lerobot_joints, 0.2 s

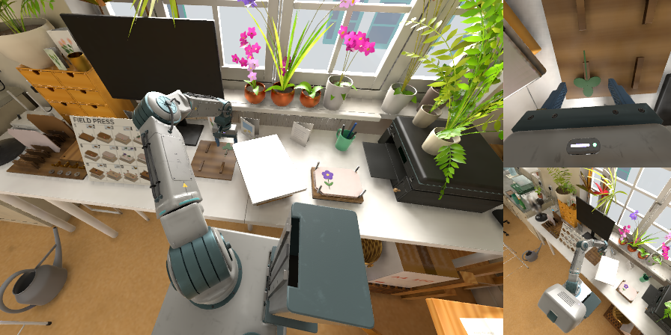R joints 52 68 -46 79 53 57 -23, 182 -598 44, 0 0 -100, 100 4 0, 80. Torso joints 506. Base. Head -80 53. Camera -64 76 775, 10 -60 -80, -99 -17 0
{"j1.pos": 52.5, "j2.pos": 67.6, "j3.pos": -46.0, "j4.pos": 78.5, "j5.pos": 53.1, "j6.pos": 56.5, "j7.pos": -22.8, "grip.pos": 73, "t1.pos": 506.5, "forward.pos": 0.0, "left.pos": 0.0, "turn_left.pos": 0.0, "pan.pos": -80.2, "tilt.pos": 52.7}

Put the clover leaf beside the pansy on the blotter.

{"j1.pos": 52.8, "j2.pos": 69.0, "j3.pos": -45.0, "j4.pos": 78.1, "j5.pos": 53.7, "j6.pos": 55.2, "j7.pos": -22.9, "grip.pos": 73, "t1.pos": 506.6, "forward.pos": 0.0, "left.pos": 0.0, "turn_left.pos": 0.0, "pan.pos": -80.2, "tilt.pos": 52.7}
